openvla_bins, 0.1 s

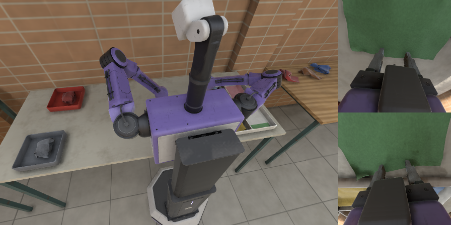R 256 -61 1170, -3 65 76, -36 -71 60, 58. L -52 22 1082, -3 65 76, 36 72 -60, 58. Base. Camera 1667, 3 -65 -76

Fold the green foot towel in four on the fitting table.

127 130 130 128 128 128 157 128 130 130 128 128 128 157 128 128 128
